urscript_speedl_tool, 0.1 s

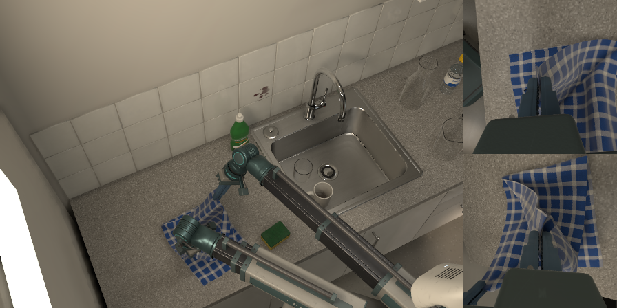R -65 1583 814, -40 90 -15, 87 43 23, 2. L -152 1605 614, -5 100 7, -58 -9 81, 2. Camera 2710, -1 85 53, 100 1 0

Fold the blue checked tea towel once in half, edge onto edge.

speedl(in_tool([-0.015, 0.025, -0.046, 0.29, 0.42, 0.46]), a=5) # right
rq_move(248) # right
speedl(in_tool([0.124, 0.088, -0.017, -0.60, -0.01, 0.05]), a=5) # left
rq_move(247) # left
